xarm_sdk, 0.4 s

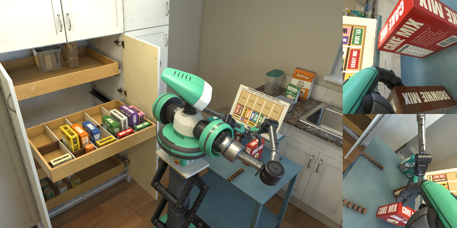R 390 -211 1142, 21 -4 -98, 16 99 -1, 58, tips 15 10 124, 23 83 125, 6 83 125, -10 40 66, -22 39 59. L 622 60 939, 39 30 -87, -59 81 1, 47, tips 16 -17 124, 24 -78 125, 7 -79 125, -10 -43 56, -22 -42 51. Base. Camera -955 -941 2153, 57 65 -50, 77 -64 4
right.set_servo_cartesian([390.4, -210.8, 1141.8, -179.6, 12.5, 170.6])
right.set_gripper_position(518)
right.move_thumb(15.0, 9.9, 124.2)
right.move_index(23.3, 83.3, 125.4)
right.move_middle(6.4, 83.5, 125.0)
right.move_ring(-9.6, 39.8, 65.9)
right.move_little(-21.6, 39.3, 59.0)
left.set_servo_cartesian([622.3, 60.3, 939.0, 179.4, 29.6, -144.0])
left.set_gripper_position(413)
left.move_thumb(15.8, -16.9, 124.3)
left.move_index(24.0, -78.5, 125.1)
left.move_middle(7.0, -78.6, 125.0)
left.move_ring(-9.8, -43.1, 56.0)
left.move_little(-21.9, -42.1, 50.7)
base.move(0.0, 0.0, 0.0)

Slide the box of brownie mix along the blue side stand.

right.set_servo_cartesian([390.0, -210.8, 1141.9, -179.6, 12.5, 170.6])
right.set_gripper_position(517)
right.move_thumb(14.6, 9.6, 124.0)
right.move_index(23.3, 83.4, 125.3)
right.move_middle(6.5, 83.5, 124.7)
right.move_ring(-9.6, 39.9, 65.4)
right.move_little(-21.5, 39.3, 59.1)
left.set_servo_cartesian([605.8, 48.1, 940.1, 179.5, 29.6, -136.0])
left.set_gripper_position(284)
left.move_thumb(20.6, -59.9, 108.3)
left.move_index(21.7, -54.9, 120.0)
left.move_middle(5.3, -56.0, 117.9)
left.move_ring(-9.9, -43.3, 55.9)
left.move_little(-21.5, -42.1, 50.6)
base.move(0.1, -0.1, 0.0)
